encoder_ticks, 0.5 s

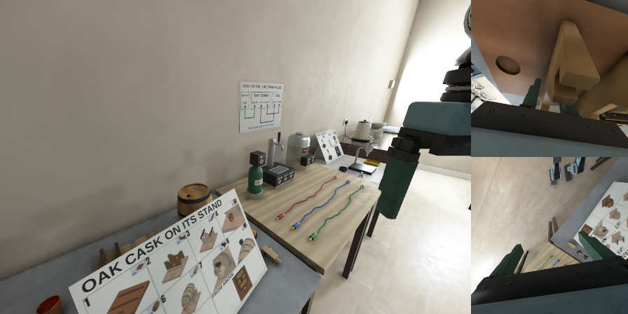R joints 6 137 50 108 -39 96 -132, 355 -247 438, 0 0 -100, 0 100 0, 110. L joints 90 116 -98 135 -81 48 124, 238 415 55, 17 -37 -91, 91 42 0, 34. Torso joints 449. Base. Camera 182 0 565, 94 0 -34, 0 -100 0
2114,3610,2619,3271,1604,3137,549,110,3066,3366,936,3581,1128,2597,3454,34,449,0,0,2048

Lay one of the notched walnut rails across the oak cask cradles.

2113,3610,2618,3273,1604,3135,549,110,3104,3421,997,3587,1198,2685,3413,36,450,0,0,2048
